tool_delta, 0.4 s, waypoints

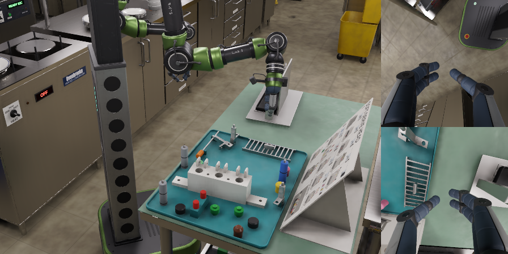R 290 744 1367, 0 100 8, 11 -7 99, 17, tips 0 -18 146, 12 17 147, -12 17 146. L -47 862 1907, 18 98 7, -93 19 -33, 20, tips 0 19 145, 12 -18 147, -12 -18 147. Base. Camera 1772, 0 51 86, 100 0 0

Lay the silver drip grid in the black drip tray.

R497406555497496539501t500500500i500500500m500500500 L500500500500500500501t500500500i500500500m500500500 B500500500
